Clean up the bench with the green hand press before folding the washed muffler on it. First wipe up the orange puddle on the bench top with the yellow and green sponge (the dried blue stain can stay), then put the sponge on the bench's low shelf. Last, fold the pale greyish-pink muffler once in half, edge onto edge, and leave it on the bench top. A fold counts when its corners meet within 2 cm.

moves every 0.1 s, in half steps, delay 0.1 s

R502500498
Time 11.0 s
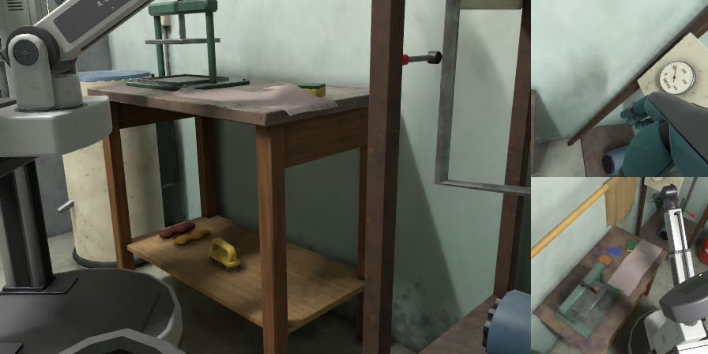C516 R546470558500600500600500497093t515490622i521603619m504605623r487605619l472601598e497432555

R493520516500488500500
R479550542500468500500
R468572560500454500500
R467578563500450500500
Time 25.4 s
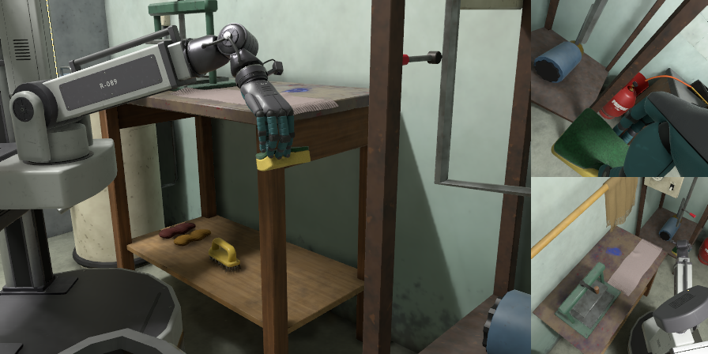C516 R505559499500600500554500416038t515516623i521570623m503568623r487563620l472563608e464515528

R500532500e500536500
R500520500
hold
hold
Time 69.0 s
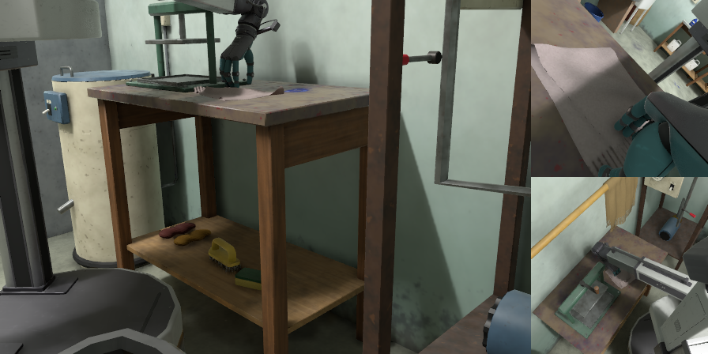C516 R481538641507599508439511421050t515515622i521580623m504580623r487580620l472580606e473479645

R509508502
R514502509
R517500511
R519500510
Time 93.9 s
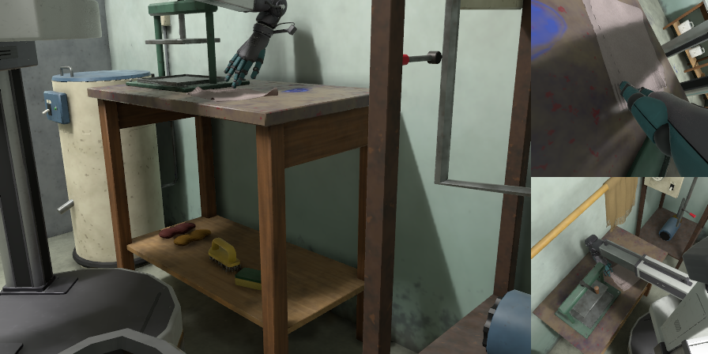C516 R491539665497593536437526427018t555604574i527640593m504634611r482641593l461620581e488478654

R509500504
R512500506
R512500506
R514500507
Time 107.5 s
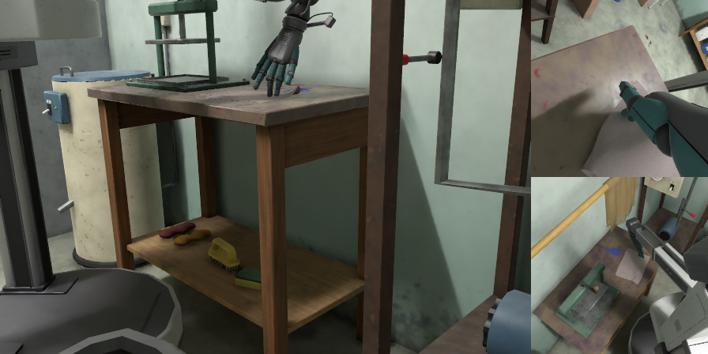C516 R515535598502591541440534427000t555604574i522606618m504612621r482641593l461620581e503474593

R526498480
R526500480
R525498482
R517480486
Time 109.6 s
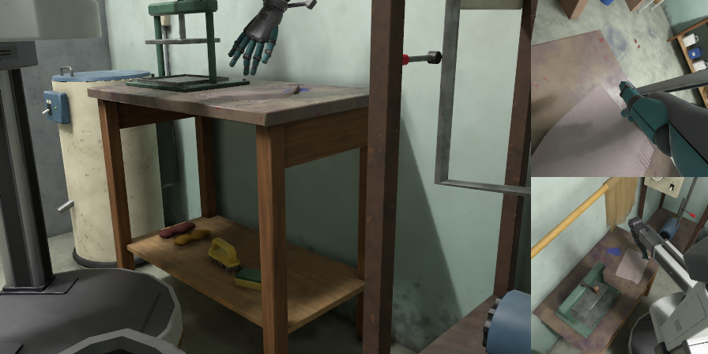C516 R497522598495592539439528426000t555604574i522606618m504612621r482641593l461620581e492463592

R406508548500498510500
R408506549500498510500
R408508549500498510500
R412512546500498510500
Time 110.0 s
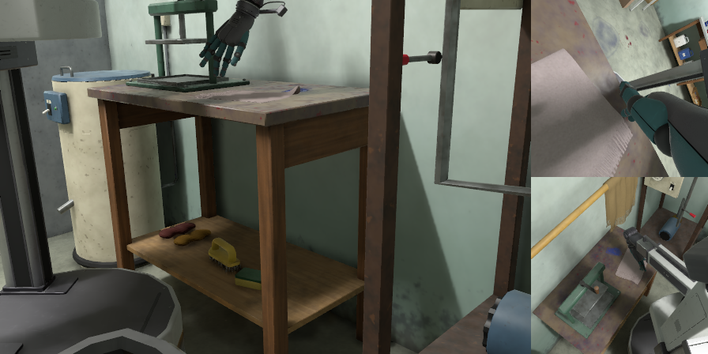C516 R474524610488592538438524425000t555604574i522606618m504612621r482641593l461620581e472466603

R419516543500498510500
R430522536
R439532532
R449538528
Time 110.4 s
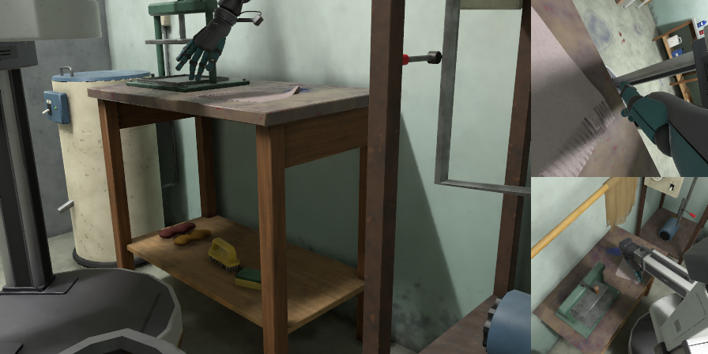C516 R460528618485591538438521424000t555604574i522606618m504612621r482641593l461620581e463469609

R456538524
R474522514
hold
R502500498
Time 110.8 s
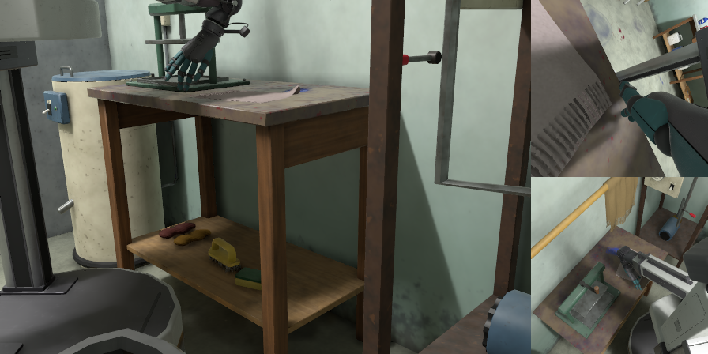C516 R452534622484591538438521424000t555604574i522606618m504612621r482641593l461620581e455474613

R503500497500500502500
hold
R502502498
R501512496
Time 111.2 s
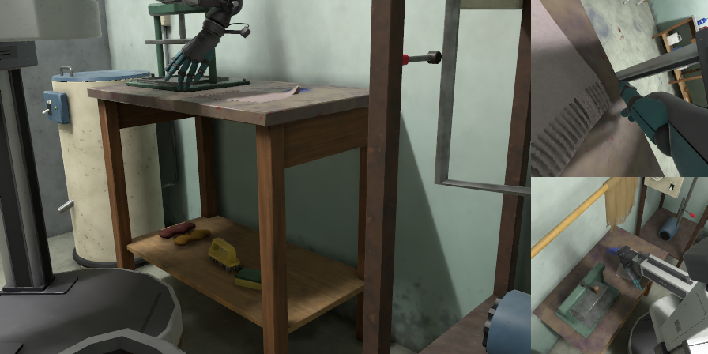C516 R452534622484591538438521424000t555604574i522606618m504612621r482641593l461620581e455475612

R503520493
R506520490
R508516488
R510508488
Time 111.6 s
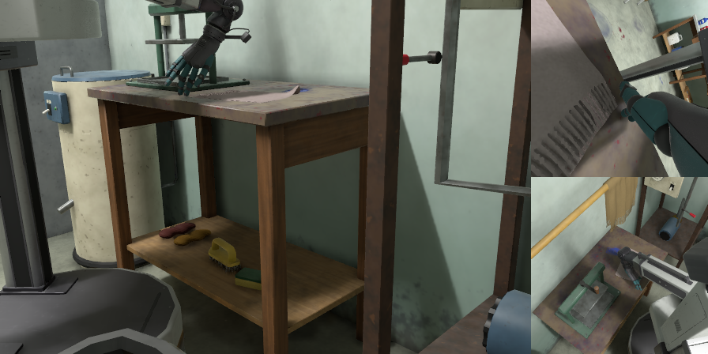C516 R453538621484591538438521424000t555604574i522606618m504612621r482641593l461620581e456477612

R511502487
R513500485
R513500487i501501500
R508500492i502501500
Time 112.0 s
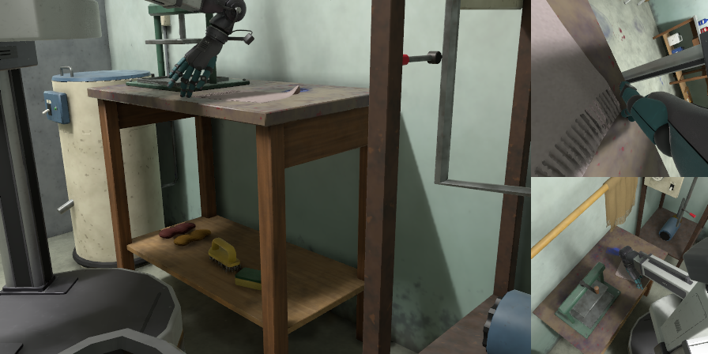C516 R455539618483591538438520424000t555604574i521606618m504612621r482641593l461620581e458478610

hold
R502500498
hold
Ri501499500
Ri500499500
R498496502
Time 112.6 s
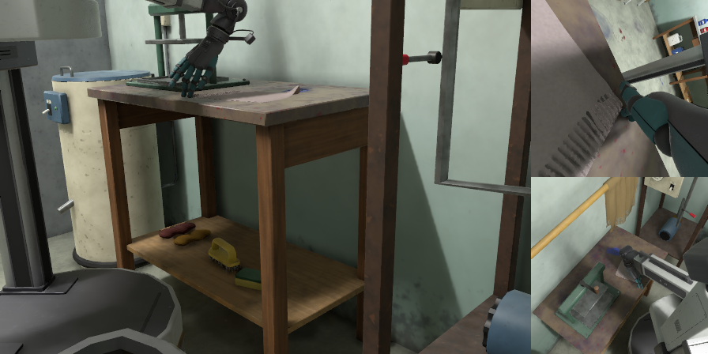C516 R455539618484591538438520424000t555604574i522607618m504612621r482641593l461620581e458478609

R497490505i499497501
R493482508i499496502
R494476510i499498501
R494470510i500502500
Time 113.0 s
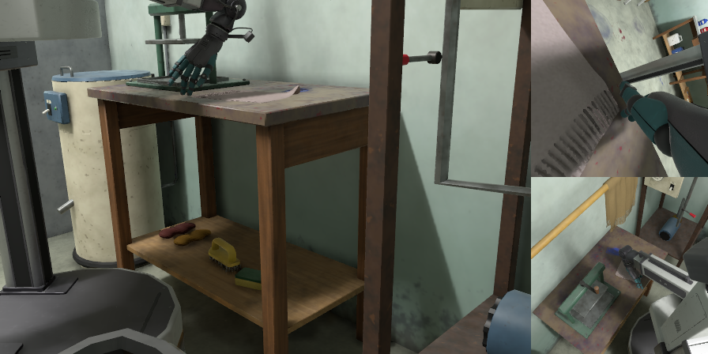C516 R455537619484591538438521424000t555604574i521604619m504612621r482641593l461620581e457476610

R497470505
R500482502
hold
hold
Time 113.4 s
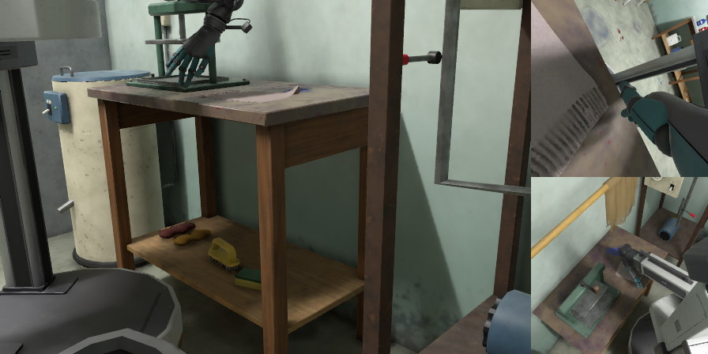C516 R454531621484591538438521424000t555604574i521606618m504612621r482641593l461620581e456472611

R502500498
R507490494t500500501i503519489m501536477
R525462482i505532477m501537477
R544442468i505529478
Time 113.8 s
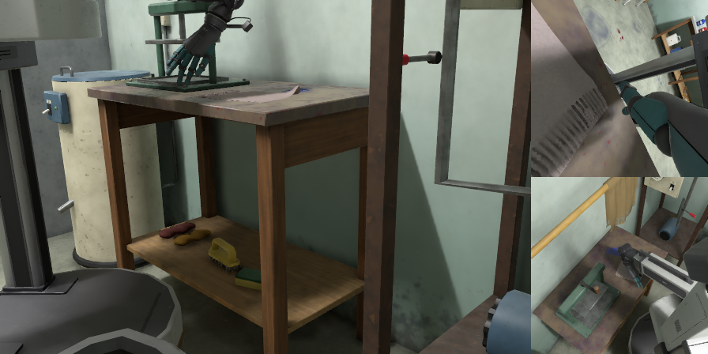C516 R455530620484591538438521424005t556604574i523616613m504631612r482641593l461620581e457471611

R564448455m500509491
R578462446i501504495m500503497
R587478440i500502498
R592490436i500502497
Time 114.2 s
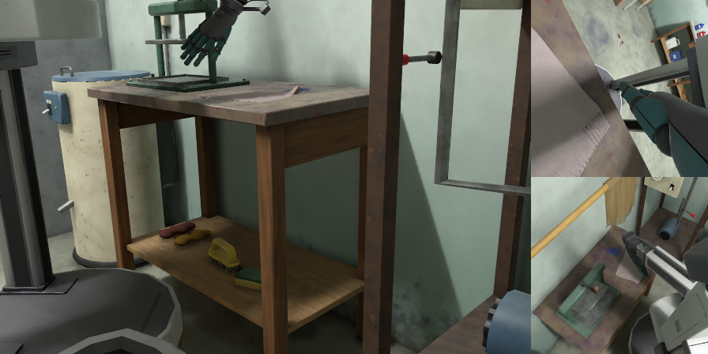C516 R468519610483591539438521424025t555604575i527638595m505650597r482641593l461620581e467463604

R596494436
R594494436m500501499
R594494434i500501499m500500499
R594494434i500499500m500499500
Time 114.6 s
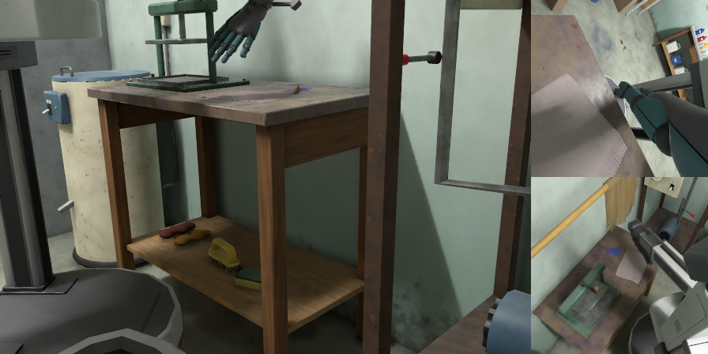C516 R488518597483591539438521424026t555604575i527640592m505650597r482641593l461620581e485462594

R594496434500500498500i500499500m500499500
R594496434
R594496434499500496500
R583496441i500500501m500500501
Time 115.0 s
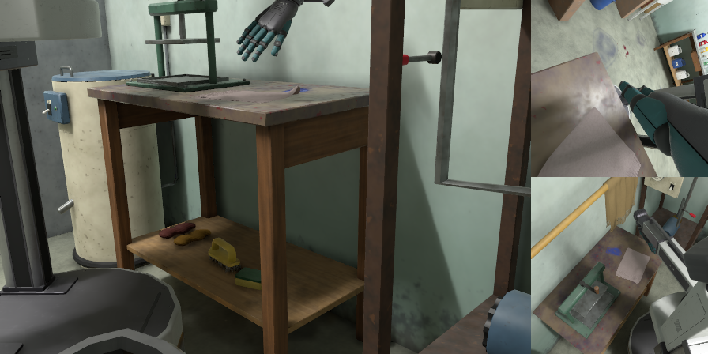C516 R510517581483591539438521425025t555604575i527639592m505649597r482641593l461620581e508461580

R547498465
Ri500501500m500501500
hold
hold
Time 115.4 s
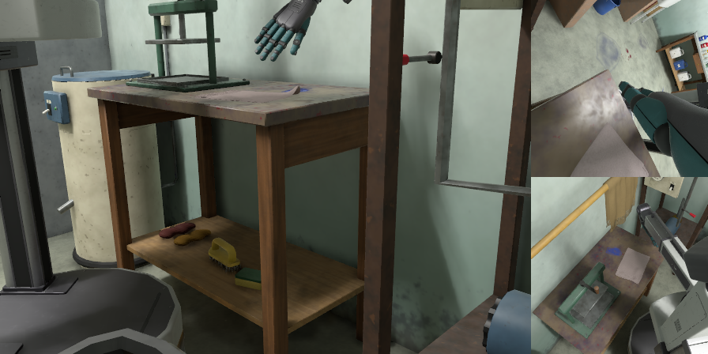C516 R516516577484591539438521424026t555604575i527640593m505650597r482641593l461620581e514460577

hold
Ri500500499m500500499
Rt506497501i500498502m500499500
Rt521476514i498489512m500492508r501497503l500499501
Rt519447532i496476521m500481517r502488512l502496505
Rt493422544i495468522m499466522r504478519l506491510
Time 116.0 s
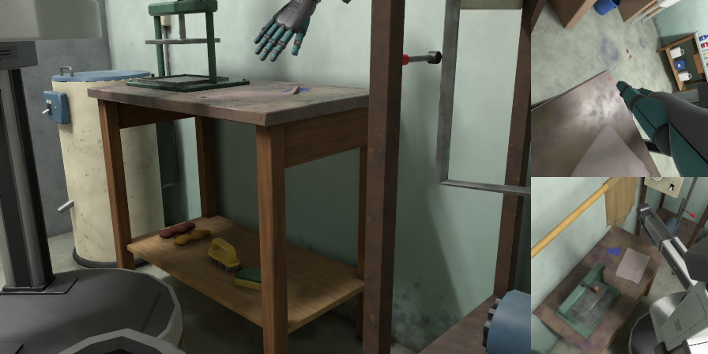C516 R515516577484591539438521424029t563599578i526637596m505648598r482641594l461620581e513460577

Rt449411535m499465518r504475519l509485514
R502500498t446435518i498485507m500475510r503476515l508488510
Rt458463503m500487504
Rt481485497r501492504l503495503
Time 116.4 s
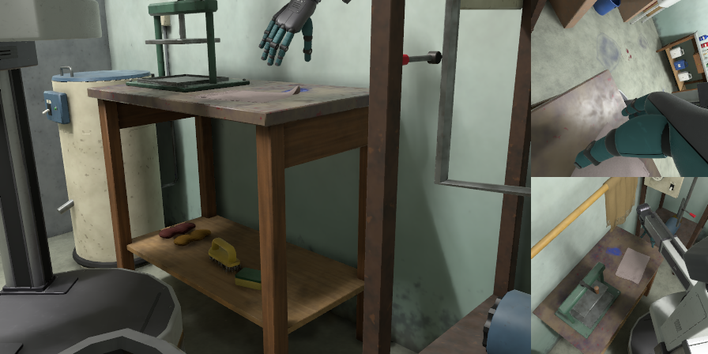C516 R516516577484591539438521424088t534505625i521606618m504610622r487614615l469607595e513460577

hold
Rt496497498m500499500l501497502
Rt499499499r500499500l501498502
hold
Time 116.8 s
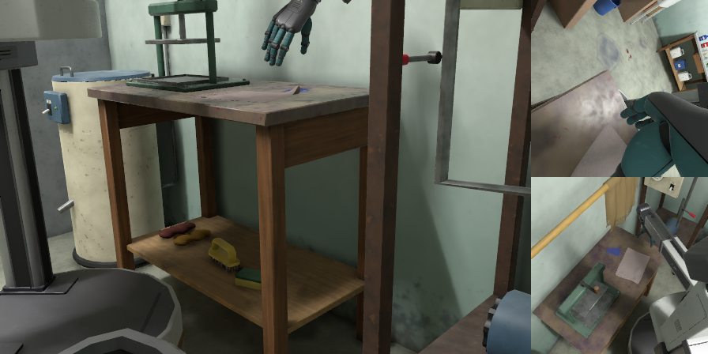C516 R516516577484591539438521424093t515491623i521604619m504605623r487606619l472602598e513460577

Rl500501500
hold
hold
hold
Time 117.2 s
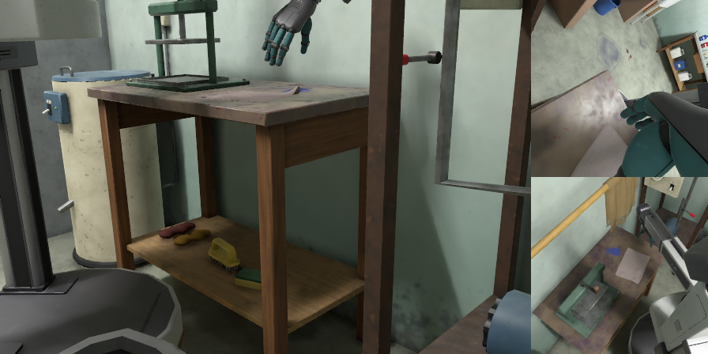C516 R516516577484591539438521424093t515490622i521604619m504605623r487605619l472601598e513460577

hold
hold
hold
hold
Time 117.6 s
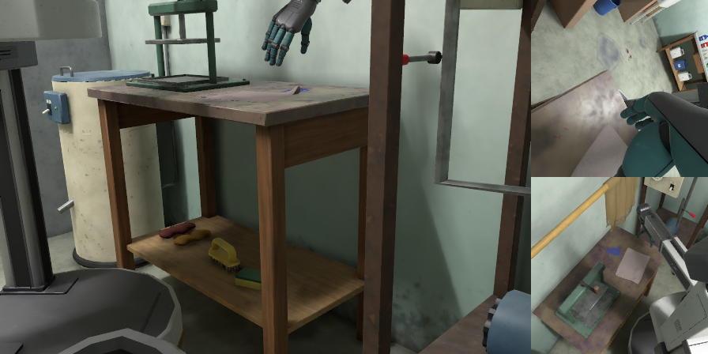C516 R516516577484591539438521424093t515490622i521604619m504605623r487605619l472602598e513460577

hold
hold
hold
hold
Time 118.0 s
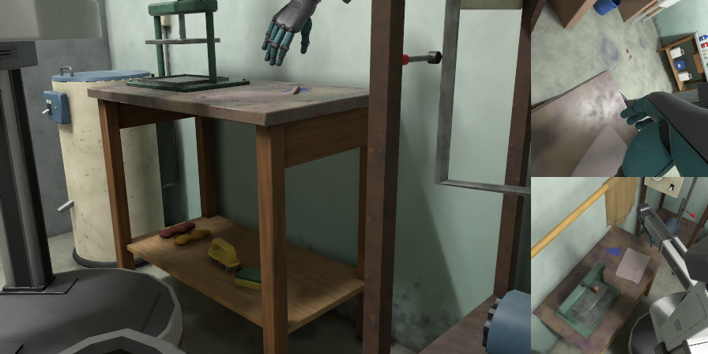C516 R516516577484591539438521424093t515490622i521604619m504605623r487605619l472602598e513460577

done
